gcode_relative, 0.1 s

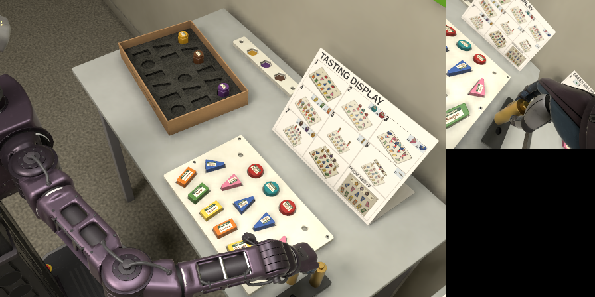R 464 -558 128, 0 0 -100, 100 0 0, 21, tips 12 23 104, 20 57 105, 5 56 104, -8 33 50, -18 33 45. Base. Camera 82 -838 1119, 34 52 -78, 83 -55 0

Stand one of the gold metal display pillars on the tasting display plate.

G91 G1 X7.0 Y20.4 Z0.4 A0.0 B0.0 C0.0 S6.2
